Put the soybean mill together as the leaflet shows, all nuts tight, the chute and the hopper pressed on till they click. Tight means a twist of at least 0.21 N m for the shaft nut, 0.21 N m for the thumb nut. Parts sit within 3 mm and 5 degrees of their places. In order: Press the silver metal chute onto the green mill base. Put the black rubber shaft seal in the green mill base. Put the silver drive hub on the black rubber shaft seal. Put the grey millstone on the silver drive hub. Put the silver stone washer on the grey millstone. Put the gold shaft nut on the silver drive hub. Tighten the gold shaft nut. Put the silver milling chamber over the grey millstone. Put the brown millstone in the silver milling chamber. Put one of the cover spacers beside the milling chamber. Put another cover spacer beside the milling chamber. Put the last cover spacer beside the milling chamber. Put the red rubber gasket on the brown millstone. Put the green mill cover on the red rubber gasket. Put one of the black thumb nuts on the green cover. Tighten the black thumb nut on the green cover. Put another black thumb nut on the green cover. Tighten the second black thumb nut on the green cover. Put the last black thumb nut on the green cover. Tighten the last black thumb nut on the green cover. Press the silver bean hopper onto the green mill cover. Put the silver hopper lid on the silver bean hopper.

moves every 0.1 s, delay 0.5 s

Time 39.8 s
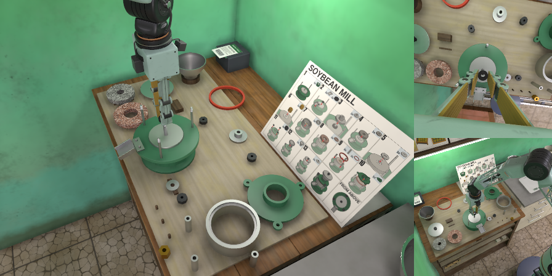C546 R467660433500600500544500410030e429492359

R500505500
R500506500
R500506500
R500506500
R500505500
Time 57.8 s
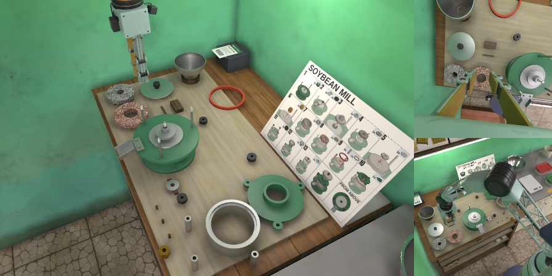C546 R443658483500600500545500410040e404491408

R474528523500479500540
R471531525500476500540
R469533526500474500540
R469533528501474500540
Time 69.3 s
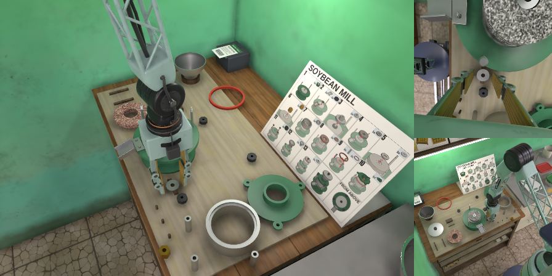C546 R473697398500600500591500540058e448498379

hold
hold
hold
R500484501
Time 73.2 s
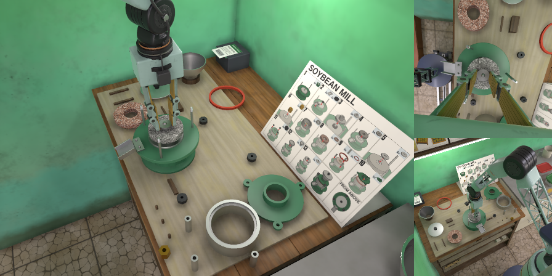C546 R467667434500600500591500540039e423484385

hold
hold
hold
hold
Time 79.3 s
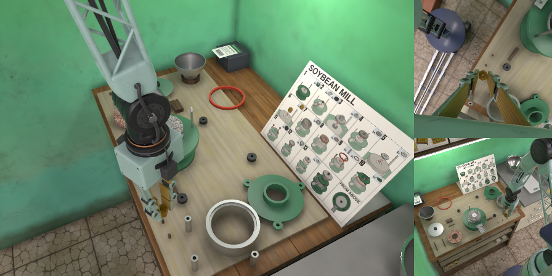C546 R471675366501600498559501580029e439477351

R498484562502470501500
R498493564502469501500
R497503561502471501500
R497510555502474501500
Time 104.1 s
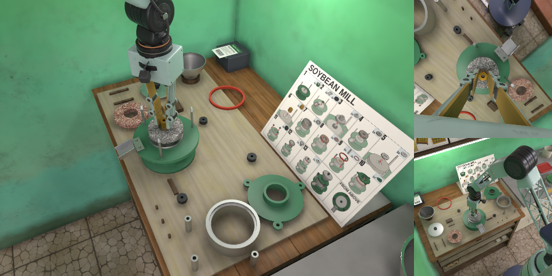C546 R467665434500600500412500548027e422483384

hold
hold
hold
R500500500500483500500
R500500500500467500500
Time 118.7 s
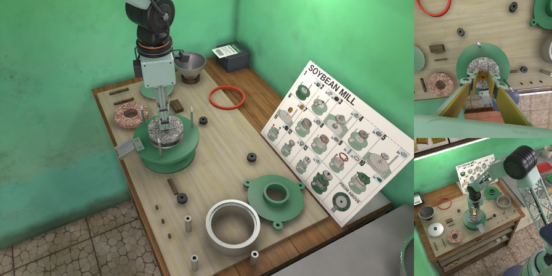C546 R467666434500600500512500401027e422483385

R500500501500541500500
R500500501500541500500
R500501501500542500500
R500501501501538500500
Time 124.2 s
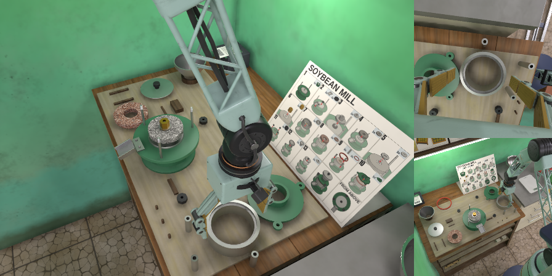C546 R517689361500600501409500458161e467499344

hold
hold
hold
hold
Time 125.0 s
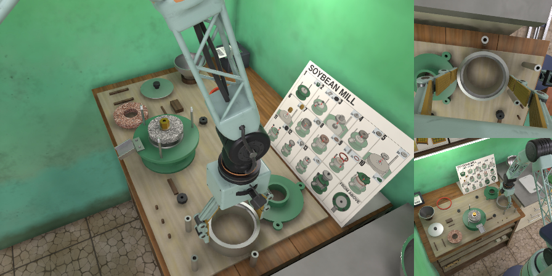C546 R517694361500600500409500458143e469502345

R494469509
R486452518499497500500
R480445527500495500500
R474448537500494500500
R470454543500493501500
R468461548500493501500
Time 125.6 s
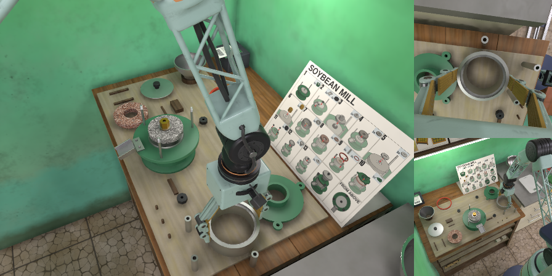C546 R517693361500600501409500458143e468501345

R467464550500492502500
R467463550501492501500
R467465550501492501500
R465470551502492501500
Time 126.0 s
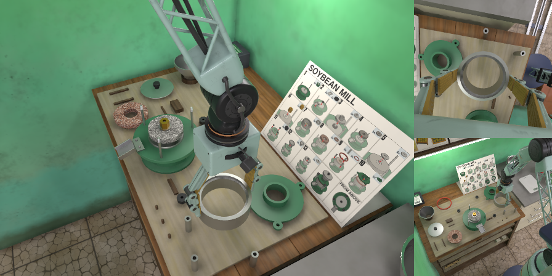C546 R509672372501600500412501452143e452486348

R464478554502492501500
R463487557501491502500
R463494557501491502500
R465505554502492501500
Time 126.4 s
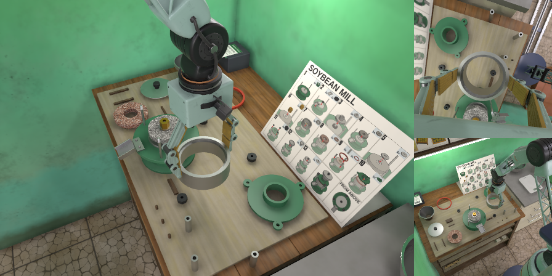C546 R495657392501600499418500443143e435477357

R469514548502493501500
R479523533502495501500
R489529517
R496524506
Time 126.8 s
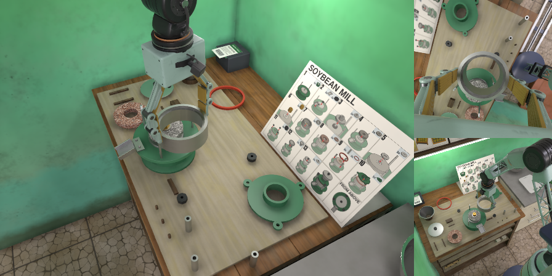C546 R480648414501600499425500434143e421473366

R499515502
R500505501
hold
R500498500500499500500
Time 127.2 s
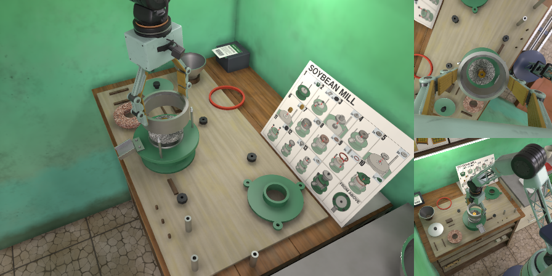C546 R468654433501600498432499427143e417477379

hold
R500498500
hold
R500500499
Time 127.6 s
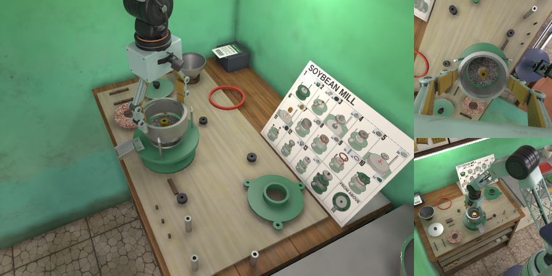C546 R467662434500600500432500426143e420481383

R501502498
R501503498
R500503499
R499503500
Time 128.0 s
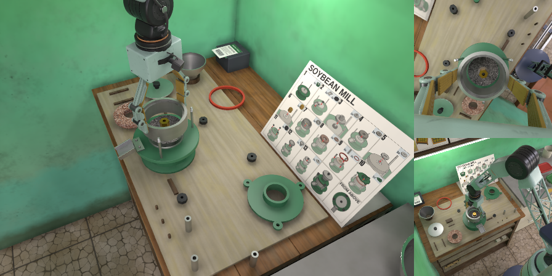C546 R467662434500600500433500426143e420481383

R500504501
R500503500
R500503500
R499503500
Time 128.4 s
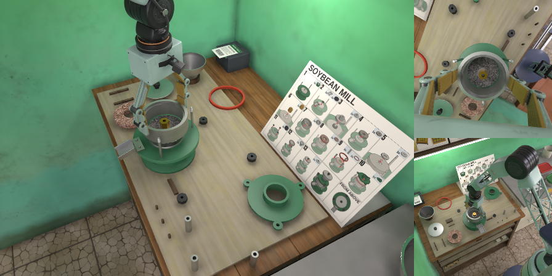C546 R467664434500600500433500426143e421482383

R499504500
R500504500
R500504500
R500504500
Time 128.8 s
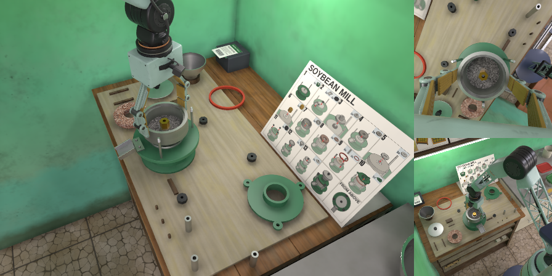C546 R467666434500600500433500426143e422483385

R500503500
R500503499
R500503499
R499503500
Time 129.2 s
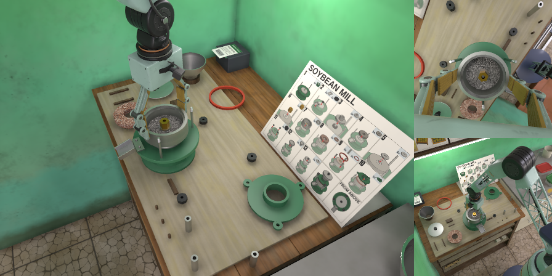C546 R467668434500600500433500426143e423485386

R499503500
R500503500
R500504500
R500503500
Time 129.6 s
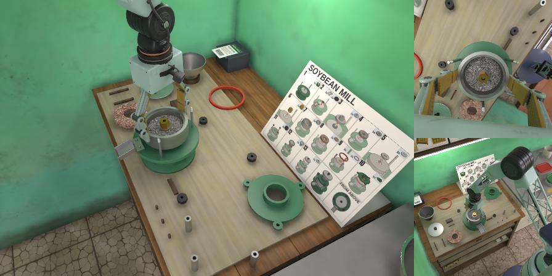C546 R467671434500600500433500426143e424486387

R500503500
hold
hold
R500498500
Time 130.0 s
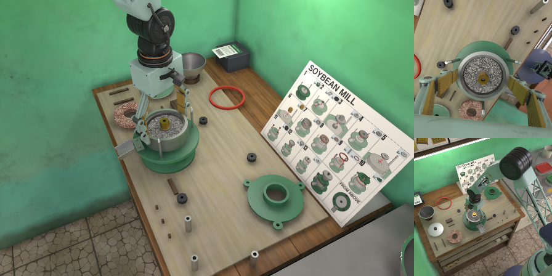C546 R467673434500600500433500426143e425488388

hold
hold
hold
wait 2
R500499500500500500515
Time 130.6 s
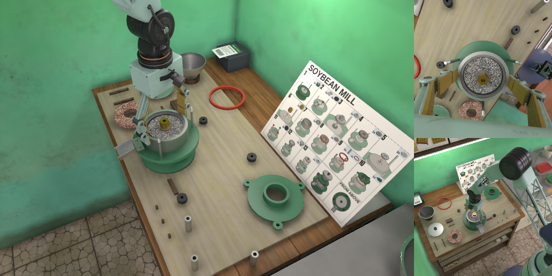C546 R467674434500600500433500426143e426488389

R500499500500500500512
hold
hold
hold
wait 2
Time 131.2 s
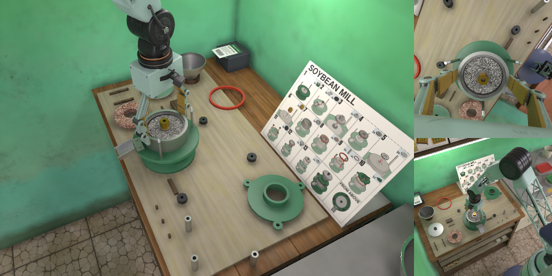C546 R467674434500600500433500426145e426488389

hold
R498487502
R495475506
R484475518
R473487531
R466500540
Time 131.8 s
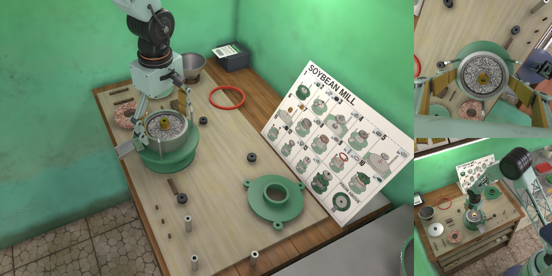C546 R467674434500600500433500426155e425488389

R464507540500500501488
R467516538
R470524536
R472528534
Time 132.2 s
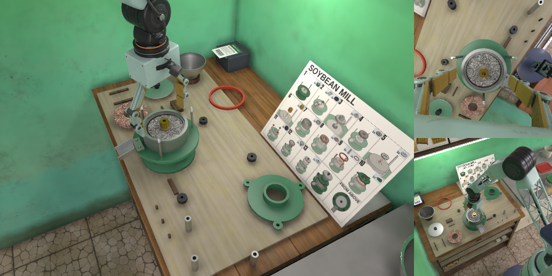C546 R464666437501600501433501426155e420484387

R473531532
R473530531
R474528529
R478524524
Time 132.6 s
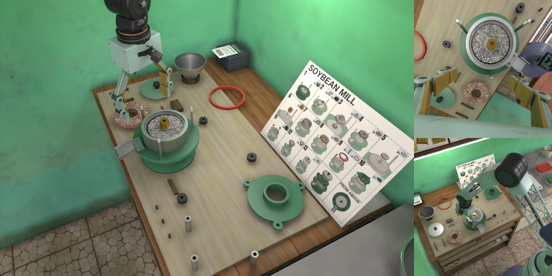C546 R449668453500600499433500426148e412487398

R482520520
R487514513
R492509507
R497504503
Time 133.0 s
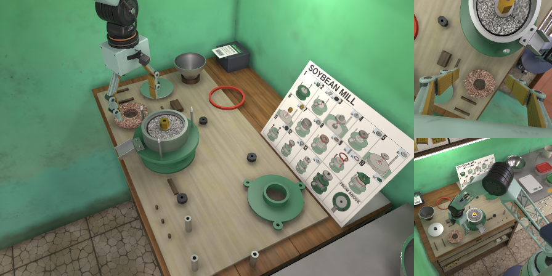C546 R438680467500600499433499426143e408496412

hold
hold
hold
R501509500
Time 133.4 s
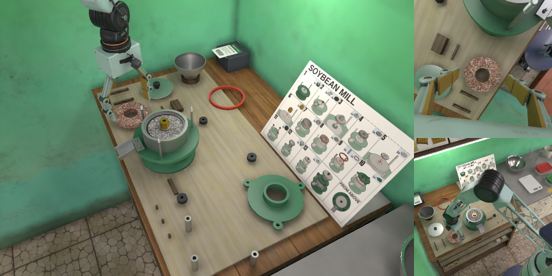C546 R430689476500600499433499426143e404503420

R501516500
R501517500
R500511500
R500505500
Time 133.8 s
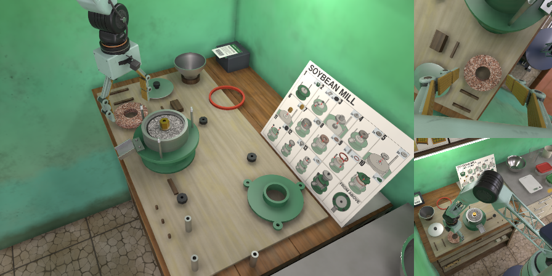C546 R429690476500600500433500426143e404504421

R500503500
hold
R500500500500500500468
hold
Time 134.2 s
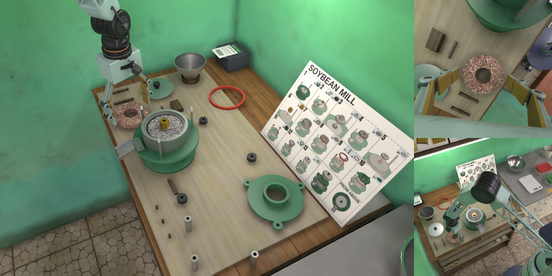C546 R429695476499600500433500426143e405507423

hold
hold
hold
hold
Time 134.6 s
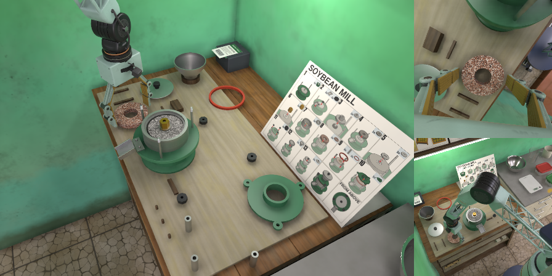C546 R429696476500600500433500426143e406508424

hold
hold
R502486498
R504471496
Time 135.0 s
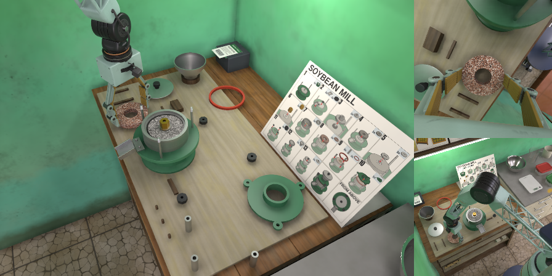C546 R429696476500600500433500426124e406508424

R507457492
R510452488
R513451485
R513449485
R515451486
R517453484
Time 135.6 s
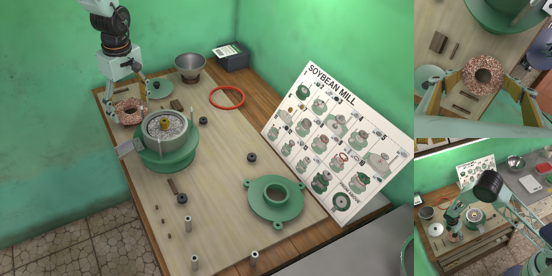C546 R430689475500600501433500426124e405505421

R521459478
R526468471
R530481465
R532493461
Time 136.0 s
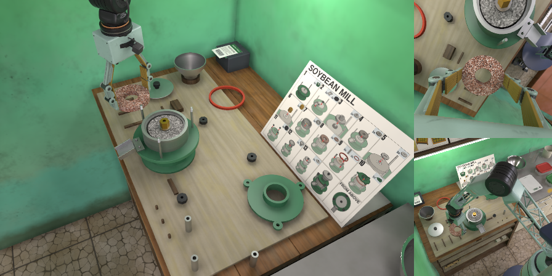C546 R435668469500600501433501426124e403491407

R534498460
R535499459
R533504462
R529511467
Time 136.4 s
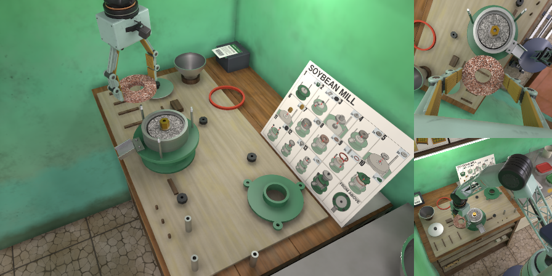C546 R445653459499600501433501426124e404480394

R520518478
R511522488
R505520495
R502513499
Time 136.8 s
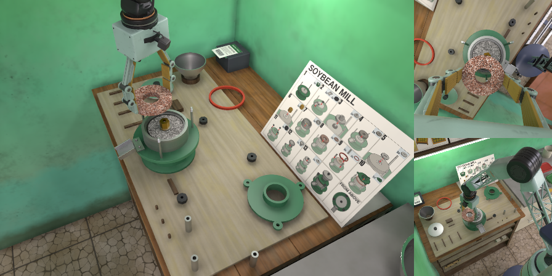C546 R459652442499600502433500426124e412477383

R500505500
hold
R499499500
hold
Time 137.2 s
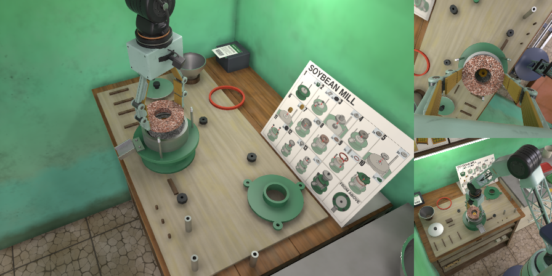C546 R467661434499600501433500426124e420480381

hold
R500500500
R500502500
R500504500
